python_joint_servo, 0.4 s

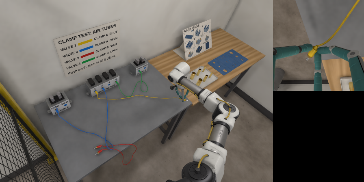R joints 60 74 -67 78 71 -94 46, 447 -714 942, -20 -22 -96, 74 -68 0, 6, tips 0 -20 198, 3 1 199, -5 1 200. Torso joints 430. Base. Camera 75 80 1955, 47 -42 -78, -59 -81 8
arm.servo_j([1.053, 1.296, -1.172, 1.364, 1.244, -1.643, 0.799])
arm.gripper.move(0.006)
arm.move_thumb(0.000, -0.020, 0.198)
arm.move_index(0.003, 0.001, 0.199)
arm.move_middle(-0.005, 0.001, 0.200)
torso.move(0.430)
base.move(0.000, 0.000, 0.000)

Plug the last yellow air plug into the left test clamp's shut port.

arm.servo_j([1.059, 1.295, -1.170, 1.364, 1.243, -1.653, 0.798])
arm.gripper.move(0.013)
arm.move_thumb(0.000, -0.011, 0.195)
arm.move_index(-0.012, -0.007, 0.192)
arm.move_middle(0.012, -0.007, 0.192)
